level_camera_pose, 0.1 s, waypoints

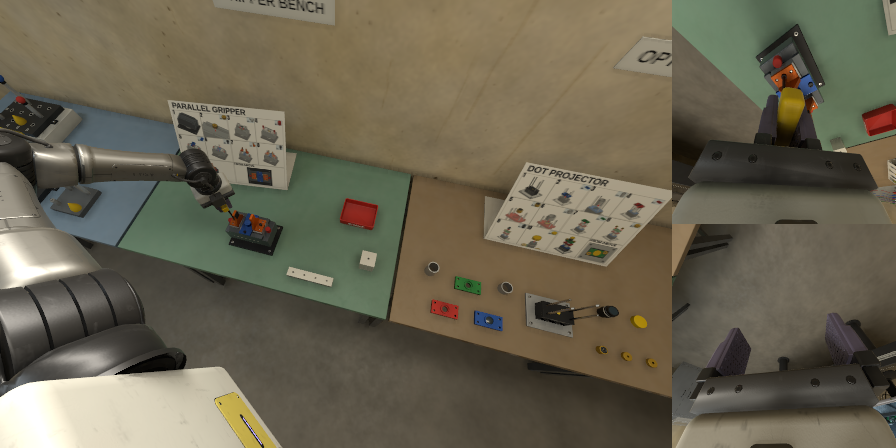R 469 532 -236, 0 100 0, 71 0 -71, 94. L -343 723 420, 0 100 0, 85 0 52, 17. Base. Head 45 64. Camera 941, 0 90 44, 100 0 0
R617633191500600500571500429094 L414681355500600500585500552017 B500500500 E500500

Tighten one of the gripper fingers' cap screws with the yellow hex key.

L414681355500600500585500553008 E497500
